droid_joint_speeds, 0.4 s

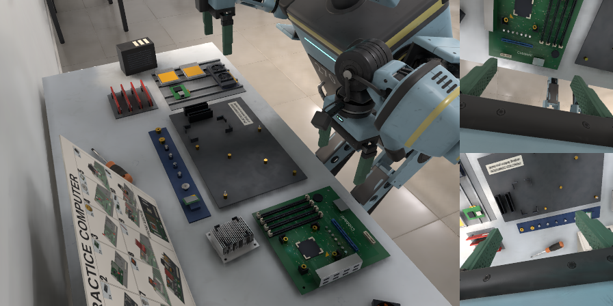R joints 137 23 -66 100 -68 115 -94, 423 -87 318, 0 0 -100, 0 100 0, 110. L joints 134 73 -74 139 115 -105 70, 318 296 207, 1 0 -100, 0 -100 0, 110. Torso joints 353. Base. Camera 739 734 732, -29 -69 -66, -92 40 -2

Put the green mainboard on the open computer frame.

[0.00, 0.00, 0.00, 0.00, 0.00, 0.00, 0.00, 0.00, 0.00, 0.08, 0.03, 0.11, 0.05, 0.01, 0.03, 0.00, 0.000, 0.000, 0.000, 0.000]
